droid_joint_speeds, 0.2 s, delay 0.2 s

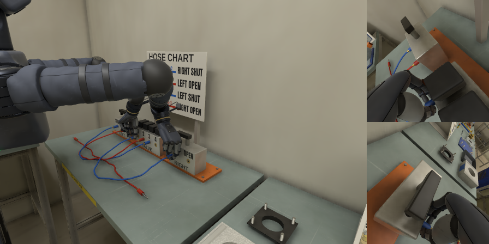R joints 97 27 -117 94 -97 91 -32, 524 -177 70, -8 16 -98, 14 -97 -17, 10, tips 14 32 125, 24 57 125, 6 58 126, -11 43 56, -22 42 51. L joints 95 17 -113 96 -88 95 -3, 475 98 70, 3 -17 -99, 17 -97 17, 10, tips 14 -32 125, 23 -57 126, 5 -58 125, -10 -43 56, -22 -42 51. Torso joints 694. Base. Camera 126 -841 465, 54 78 -31, 82 -57 1

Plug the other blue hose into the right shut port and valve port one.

[0.00, 0.09, 0.01, 0.22, -0.06, -0.02, 0.45, 0.80, 0.000, 0.000, 0.000, -0.001, 0.009, 0.000, 0.000, 0.009, 0.001, 0.000, 0.000, 0.000, 0.000, 0.000, 0.000, -0.03, -0.03, 0.02, 0.03, 0.07, 0.01, 0.37, 0.80, 0.000, 0.005, 0.000, 0.001, -0.009, 0.000, 0.000, -0.008, 0.000, 0.000, 0.000, 0.000, 0.000, 0.000, 0.000, 0.000, 0.000, 0.000, 0.00]
